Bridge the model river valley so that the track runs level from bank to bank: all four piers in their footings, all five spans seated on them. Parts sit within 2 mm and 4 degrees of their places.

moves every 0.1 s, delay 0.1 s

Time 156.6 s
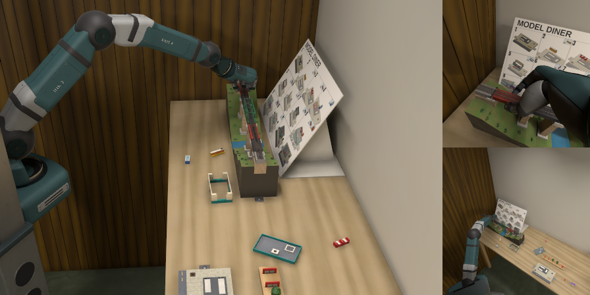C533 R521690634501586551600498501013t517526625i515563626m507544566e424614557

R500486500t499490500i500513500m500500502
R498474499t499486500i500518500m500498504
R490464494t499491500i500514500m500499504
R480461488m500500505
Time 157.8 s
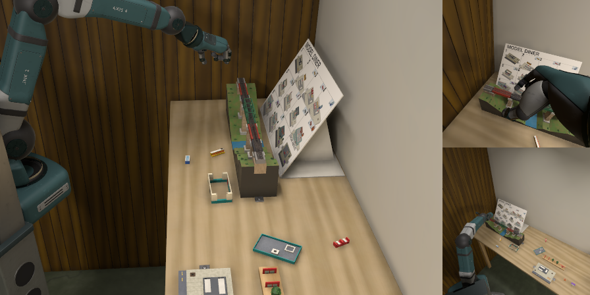C533 R497658616502585552600497500034t515513625i516580626m507543574e398591539

hold
hold
hold
hold
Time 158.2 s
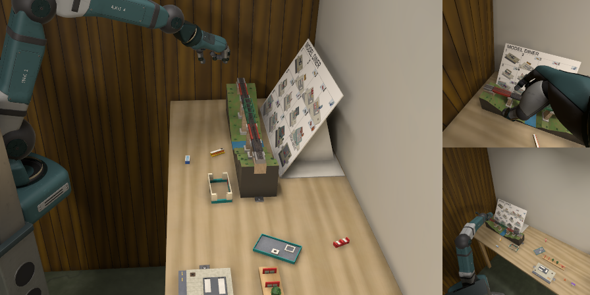C533 R497657616502586552600498500034t515513625i516580626m507543574e397591538

hold
hold
hold
hold
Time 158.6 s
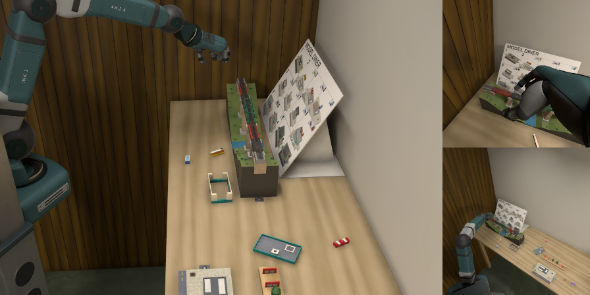C533 R497657616501586552600498500034t515513625i516580626m507543574e397591538

hold
hold
hold
hold
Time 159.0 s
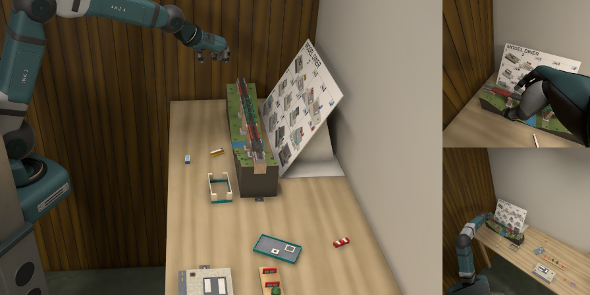C533 R497657616501586552600498500034t515513625i516580626m507543574e397591538

done
